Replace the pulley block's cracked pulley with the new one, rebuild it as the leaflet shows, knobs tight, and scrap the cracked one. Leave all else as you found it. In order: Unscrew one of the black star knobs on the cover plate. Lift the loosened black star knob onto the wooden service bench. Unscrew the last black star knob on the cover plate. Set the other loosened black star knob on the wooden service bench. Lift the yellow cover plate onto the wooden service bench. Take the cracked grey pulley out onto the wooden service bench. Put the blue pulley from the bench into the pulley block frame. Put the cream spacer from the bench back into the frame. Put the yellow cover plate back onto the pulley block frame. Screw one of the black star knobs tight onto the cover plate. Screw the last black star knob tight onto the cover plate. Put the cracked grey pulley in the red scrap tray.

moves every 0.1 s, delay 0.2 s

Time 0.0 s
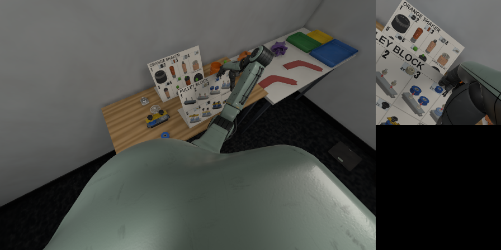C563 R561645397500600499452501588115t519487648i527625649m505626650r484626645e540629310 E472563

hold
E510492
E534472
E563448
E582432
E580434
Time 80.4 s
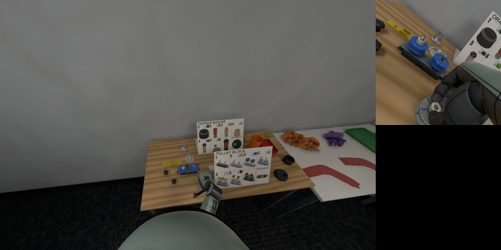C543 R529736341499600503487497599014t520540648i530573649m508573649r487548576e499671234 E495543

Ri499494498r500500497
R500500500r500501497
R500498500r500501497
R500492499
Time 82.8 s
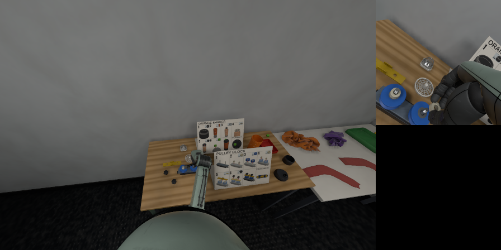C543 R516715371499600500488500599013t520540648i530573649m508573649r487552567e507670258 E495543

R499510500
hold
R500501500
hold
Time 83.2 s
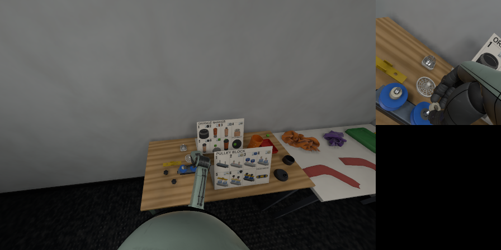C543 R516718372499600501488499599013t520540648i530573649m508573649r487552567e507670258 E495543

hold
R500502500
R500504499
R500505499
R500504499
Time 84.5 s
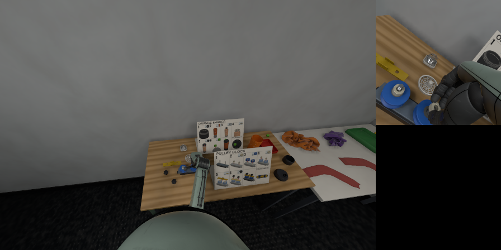C543 R515721372499600501488499599013t520540648i530573649m508572649r487552567e507670258 E495543

R500512500
R501511500t501508498i499496499m500497499
R501507500t500503500i500499500m500499500
Rt500499500i500501500m500501500
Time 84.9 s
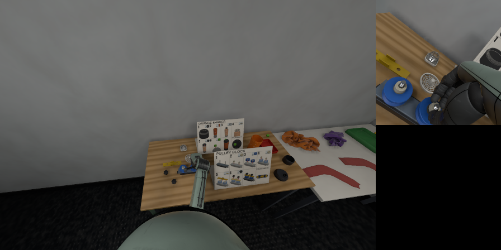C543 R516726371499600500488499599014t520540648i530573650m508572649r487552567e507670257 E495543

R500500500
Ri500501500m500501500
Rt500499500m500501500
Rt500497500i500503500m500503500
Rt500492500i500508500m500507500r500499503
Rt500489500i500509500m500508500r500499506
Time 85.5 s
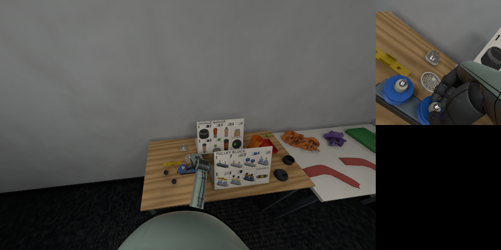C543 R515726371499600501488499599018t520537648i530575650m508575649r487552567e507671257 E495543

Rt500489500i500505500m500506501r500499506
Rt500496500i500502500r500499507
Rt500501500m500502500r500499506
Rr500498505
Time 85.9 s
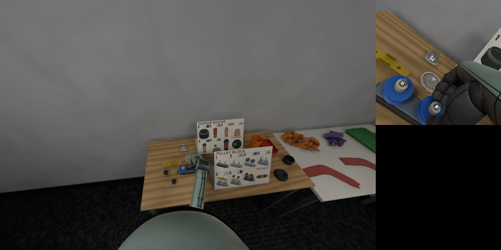C543 R515726371499600501488499599037t520526648i530583650m508583650r487550573e507671257 E495543

hold
hold
R500488500
R499475500
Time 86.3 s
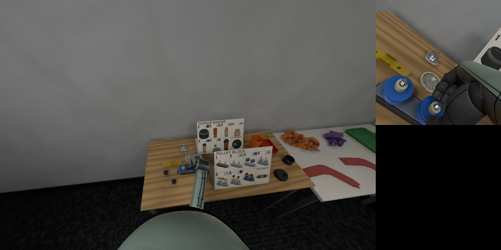C543 R515726371499600501488499599036t520528649i531583650m508584649r487548579e507671257 E495543

R498468501
R495469502t500498500i500503500m500502500
R486480505t500494500i500506500m500506500
R475493508499499500500t500493500i500506500m500506500
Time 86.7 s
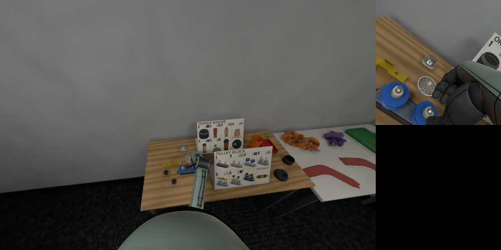C543 R515715372499600501488499599036t520528649i531584650m508584649r487548579e507670258 E495543

R465503512i500504500
R457507515
R452509516499499500500
R450508517
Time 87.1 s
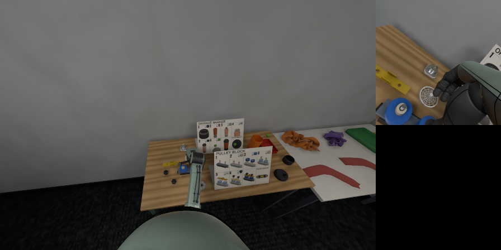C543 R503713376500600500487500599049t520522649i531590650m508590649r487548579e504670262 E495543

R451508517
R454509515
R463514512
R474520509501499501500
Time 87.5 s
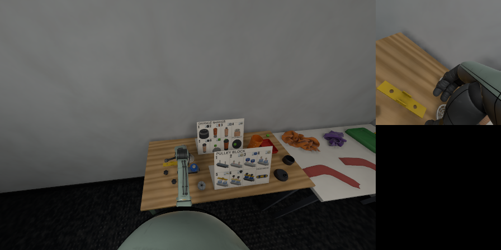C543 R481717383500600499486501599050t520521649i531590650m508590649r487548579e500668270 E495543

R486524505
R493524502
R498519500
R500512499500500500500
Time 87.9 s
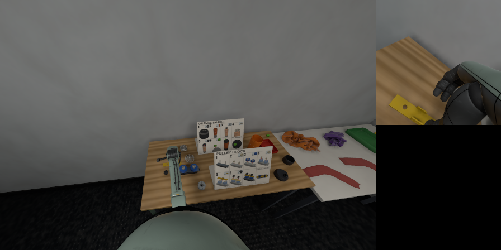C543 R471726386500600499485501599050t520521649i531590650m508590649r487548579e497667273 E495543

R500505499
R500501500
hold
hold
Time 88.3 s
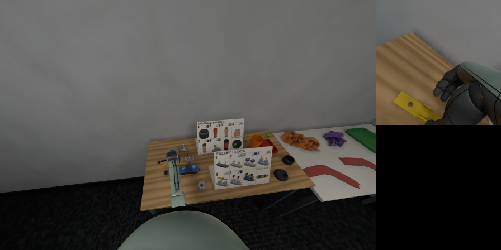C543 R470731386500600499485501599050t520521649i531590650m508590649r487548579e497667273 E495543

R500509500502500500500t500505500i500497500m500497500
R500517500504500501500t500506500i500495500m500496500
R500521499504500501500m500496500
R500519499t500504500i500496500m500496500
R499516500t500501500i500499500m500499500
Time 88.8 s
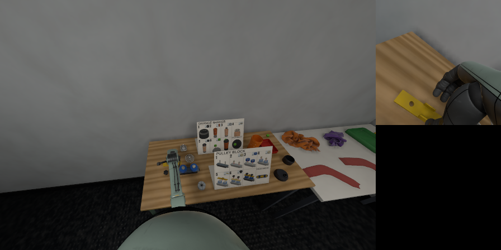C543 R470737386499600503485497599040t520527649i531586650m508587649r487548579e497667272 E495543

R499511501t500507499i500497500m500497500r500500498
R500506500t500501500i500499500m500498500r500500501
Rt500504500i500498500r500501500
R500502499t500509498i500496499m500496499r500500497
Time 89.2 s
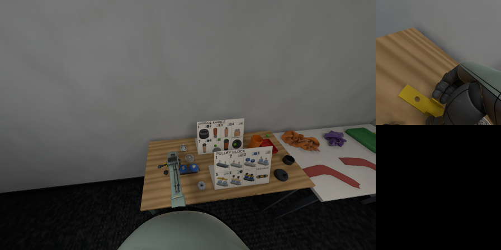C543 R470741387499600503485496599035t520530648i531584650m508584649r487548579e497667273 E495543

Rt501513497i499493499m500494498
Rt501514496i499494498r500500496
Rt501514496i499492498m500493498r500500497
Rt501514497r500500497
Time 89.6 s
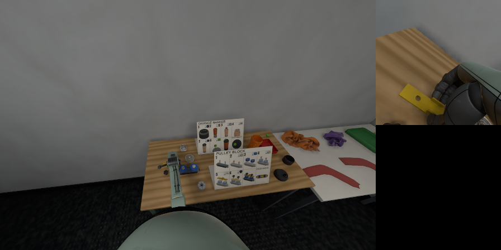C543 R470742387499600503485496599028t520534648i530581649m508581649r487548576e497667273 E495543

Rr500500497
Rr500501497
R500500500r500501497
R500498500
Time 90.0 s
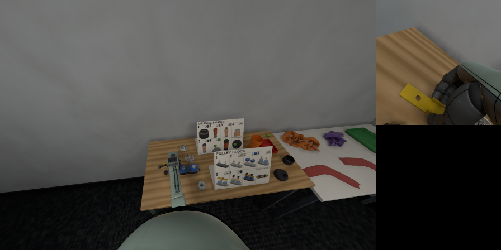C543 R470742387499600503485496599027t520534648i530580649m508581649r487549572e497667273 E495543

R500492500r500501497
R500486500
R500484500
R500486500r500502499
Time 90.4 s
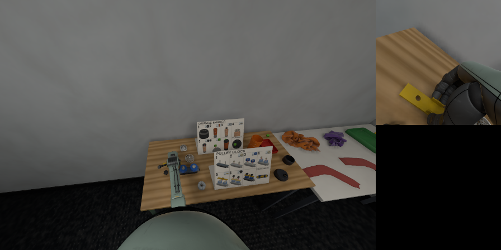C543 R470739386499600503485496599027t520534648i530580649m508581649r487550568e497667272 E495543

R500491501
hold
hold
hold
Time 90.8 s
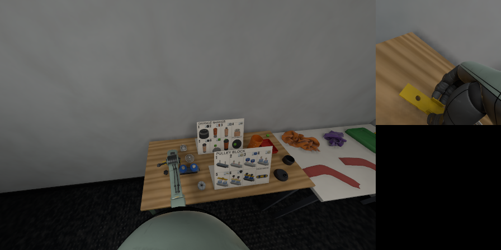C543 R470735386499600503485496599027t520534648i530580649m508581649r487552567e497667272 E495543

R500488499
R501475499
R505466497
R511464494
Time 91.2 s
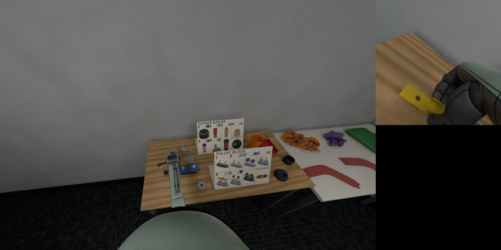C543 R470731386499600504485496599027t520534648i530580649m508581649r487552567e498667271 E495543

R520469490
R528476487
R536483484
R541489481499501500500
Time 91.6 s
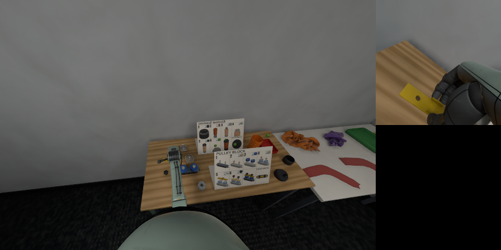C543 R478716382499600504486496599027t520534648i530580649m508581649r487552567e500669266 E495543

R543492480
R541494481
R534497483499500499500
R526501487
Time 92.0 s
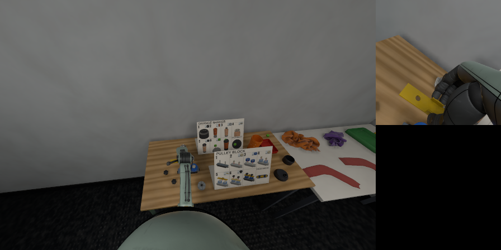C543 R496712374498600504486496599027t520534648i530580649m508581649r487552567e504670258 E495543

R516508492
R508514496
R503513498
R500509499
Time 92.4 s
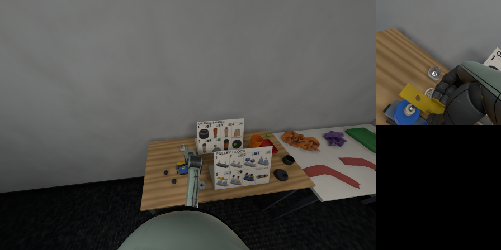C543 R504715370499600503486497599027t520534648i530580649m508581649r487552567e505671254 E495543

hold
R500501500
hold
hold
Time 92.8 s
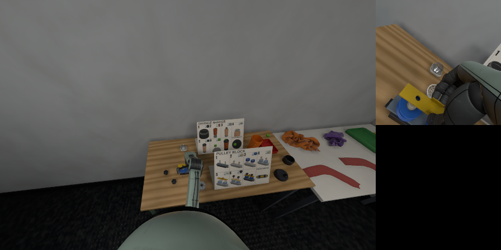C543 R504718370499600503486497599027t520534648i530580649m508581649r487552567e505671254 E495543

R500501500500501500500
R501503500
R501505500
R500505501
R500506500
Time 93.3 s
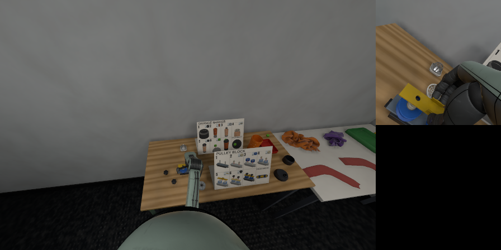C543 R505719370499600503487497599027t520534648i530580649m508581649r487552567e505671254 E495543

R500506499
R500506499
R500505500
hold
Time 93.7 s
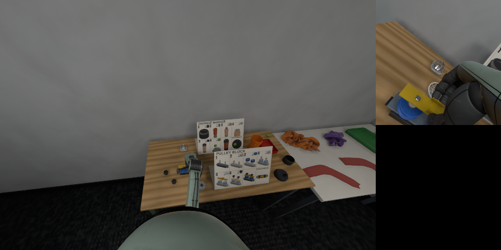C543 R505722370499600503487497599027t520534648i530580649m508580649r487552567e505671254 E495543

hold
hold
R500500500t500507498i500497499m500497499
Rt501500500i500499500m500499500
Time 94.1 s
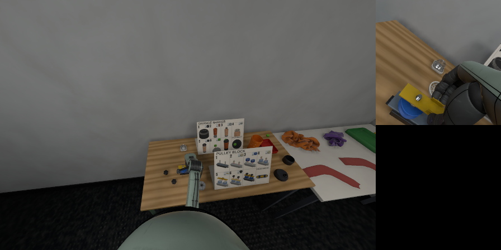C543 R505723370499600503487497599027t520534648i530580649m508580649r487552567e505671254 E495543

Rt500499500i500501500m500501500
hold
Rt500499500i500501500m500501500
Ri500502500m500502500
Rt500495500i500505500m500505500r500500501
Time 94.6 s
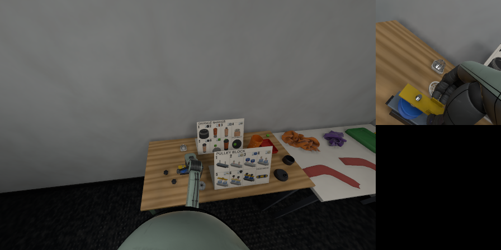C543 R505723370499600503487497599031t520532648i530582649m508582649r487552567e505671254 E495543

Rt500493500i500506500m500506500r500498505
Rt500493500r500499506
Ri500502501m500502501r500499506
Rr500499506
Rr500498505
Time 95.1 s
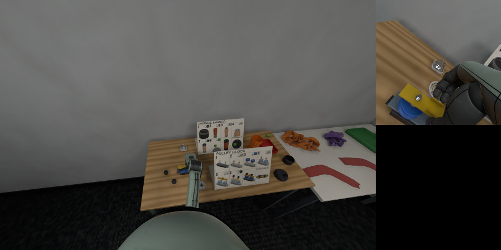C543 R505723370499600503487497599043t520525648i530588649m508588649r487551572e505671254 E495543

Rr500498504
Rr500499503
hold
hold
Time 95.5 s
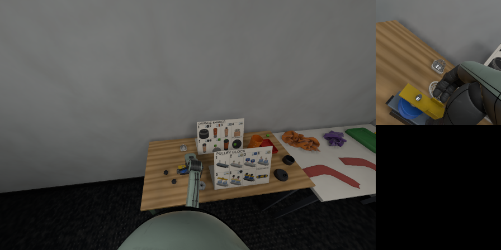C543 R505723370499600503487497599045t520524648i530588650m508588650r487548579e505671254 E495543

R500488500
R500476499
R498472498500499500500
R495477496499496500500t500498501i500502500m500502500
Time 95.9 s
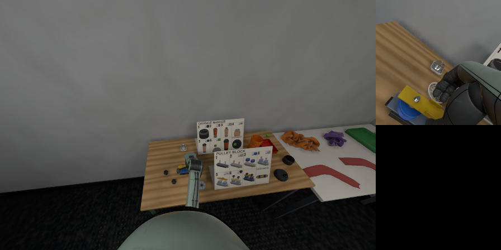C543 R505718370499600503487497599045t520524648i530588650m508588650r487548580e505671254 E495543

R490488492499490500500i500503500m500503500
R484499487499485500500m500502500
R477506481499480500500t500499500
R472507478499476500500
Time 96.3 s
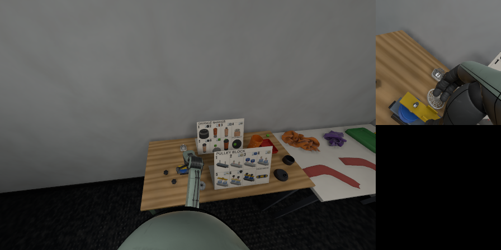C543 R499712365499600502470498595049t520522649i530591650m508591650r487548580e505671253 E495543

R470508475499473500500
R471509475499473500500
R472509477498474500500
R473509479498476500500
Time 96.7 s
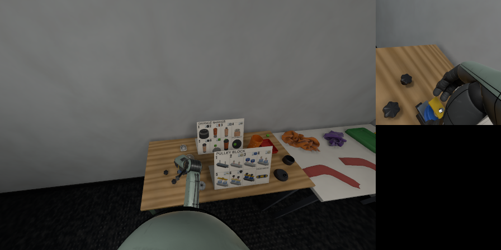C543 R488716356500600501439499579050t520521649i530591650m508591650r487548580e504671249 E495543

R478510483499480500500
R485514487499486500500
R492519492499492500500
R496522495499496501500
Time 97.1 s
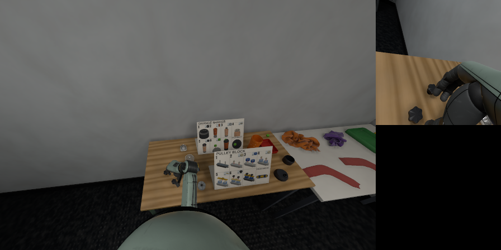C543 R478721348501600500417501556050t520521649i530591650m508591650r487548580e504671249 E495543

R498518498
R500512500
hold
hold
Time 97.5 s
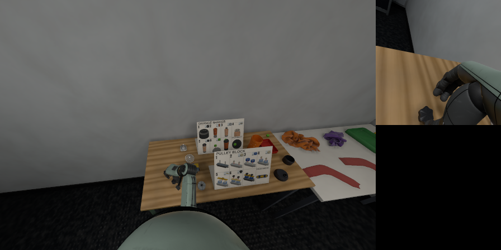C543 R477728347500600499416501555050t520521649i530591650m508591650r487548580e504671249 E495543

R500500499
hold
R500501500t500502500i500497500m500498500
R501508500t500504499
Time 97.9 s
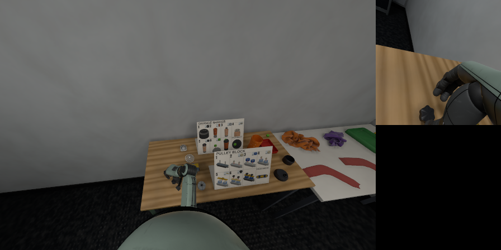C543 R477728347500600499416501555050t520521649i530591650m508591650r487548580e504671249 E495543

R502516500t500511499i500495499m500495499r500500497
R501519500t500501500i500499500m500499500r500500499
R500518500r500500501
R500514499
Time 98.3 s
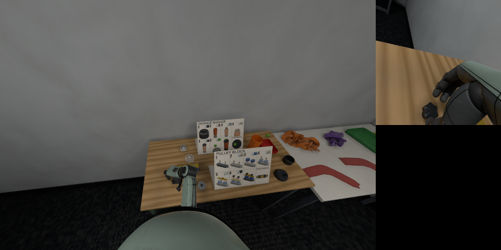C543 R478734347500600499416501555039t520529648i530587650m508587650r487549578e504671249 E495543

R500510499r500500501
R500506500
R500502500
hold
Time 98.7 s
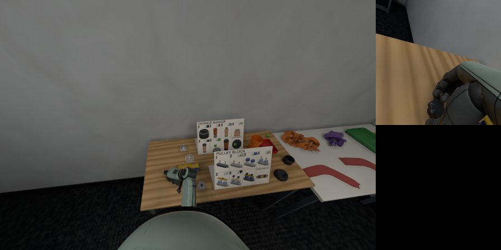C543 R478739346500600499416501555044t520525649i531588650m508588650r487548580e504671249 E495543

Rt500502500i500497500m500498500
Rt500505500i500494500m500494500
Rt500509500i500491500m500491500
Rt500510500i500494500m500490500
Rt500506500i500494500m500494500
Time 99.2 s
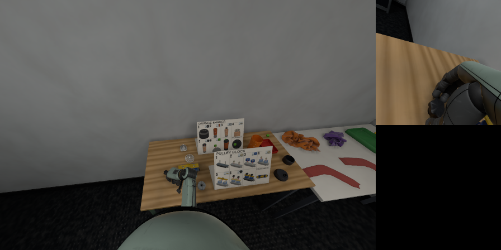C543 R478739346500600499416501555034t520529649i531582650m508582650r487548580e504671249 E495543

Rt500504499i500497499m500497499
Rt501514496i499492498m499493497r500500497
Rt502524493i498489496m499489495r500500496
Rt502526492i498488496m499488495
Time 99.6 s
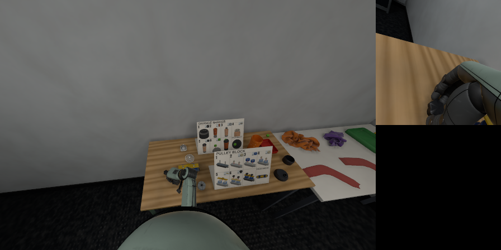C543 R478739346500600499416501555030t520530649i531579650m508580651r487548580e504671249 E495543

Rt502526492i498486496m500487495r500500496
Rm500487495
R500498500r500500497
R501496500r500501497
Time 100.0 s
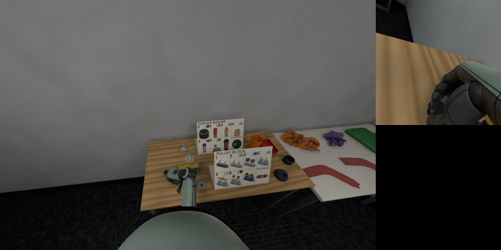C543 R478739346500600499416501555028t520532649i530578650m508580650r487549574e504671249 E495543

R501491500
R500487501r500501497
R499486501
R499488500r500501497
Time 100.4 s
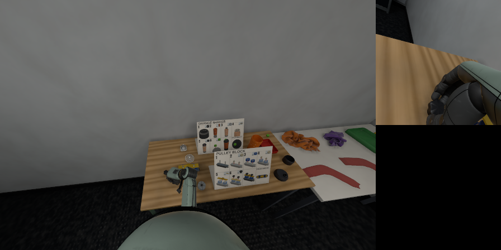C543 R478736346500600499416501555028t520532649i530578650m508580650r487550571e504671249 E495543

R500492500
hold
Rr500501499
hold
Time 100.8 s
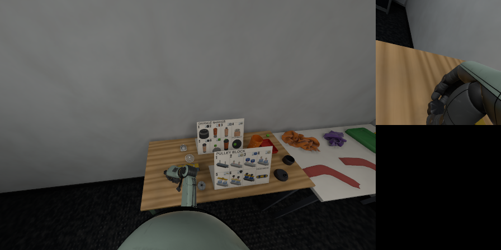C543 R478732347500600499416501555028t520532649i530578650m508580650r487551568e504671249 E495543

R500498500
R500487501500499500500
R500475502500498500500
R504466506500493500500
R508464511500488500500
